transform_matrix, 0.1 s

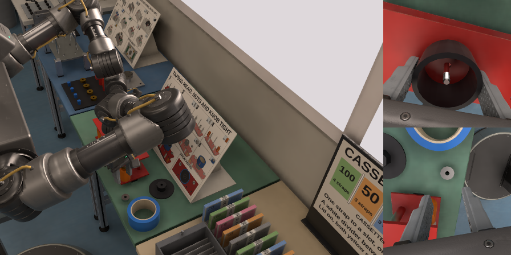R 364 -117 123, 0 0 -100, -94 -34 0, 39. L 427 72 134, 0 0 -100, 1 -100 0, 73. Camera 105 -903 1064, 40 63 -66, 87 -49 6
right matrix: 0.342 -0.940 0.002 0.364 -0.940 -0.342 0.000 -0.117 0.001 -0.002 -1.000 0.123; gripper: 0.039
left matrix: 1.000 0.015 -0.002 0.427 0.015 -1.000 0.002 0.072 -0.002 -0.002 -1.000 0.134; gripper: 0.073

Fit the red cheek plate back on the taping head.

right matrix: 0.342 -0.940 0.003 0.363 -0.940 -0.342 0.001 -0.117 0.000 -0.003 -1.000 0.123
left matrix: 1.000 0.014 -0.003 0.427 0.014 -1.000 0.002 0.072 -0.003 -0.002 -1.000 0.129; gripper: 0.063
